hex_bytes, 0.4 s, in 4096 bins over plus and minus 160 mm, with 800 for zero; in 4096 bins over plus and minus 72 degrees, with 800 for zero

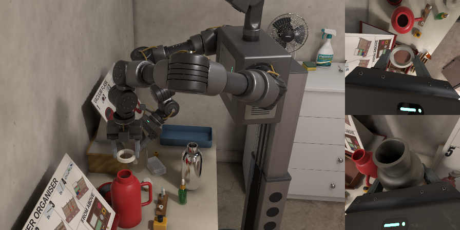R -150 871 1270, -68 61 -40, -50 0 87, 88. L -145 733 1005, 0 100 0, 100 0 4, 61. Base. Camera 1955, 1 50 87, 100 -1 0

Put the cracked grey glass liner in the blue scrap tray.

60898F64C7D872483446B8008008008008008007FD800800800
